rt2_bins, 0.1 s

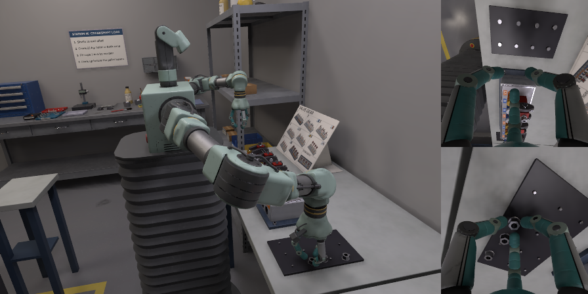R 380 -448 31, 0 0 -100, 0 100 0, 24, tips 0 -21 146, 17 10 145, -17 10 145. L 377 357 222, 0 0 -100, 82 57 0, 38, tips 0 27 147, 24 -14 147, -23 -13 147. Base. Camera 34 -1056 625, 15 93 -34, 98 -18 -6

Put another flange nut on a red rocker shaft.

0 128 128 127 128 128 128 234 128 129 128 128 128 128 128 128 128 128 128 128 128 128 128 186 128 128 128 128 128 128 128 128 128 128 128 128
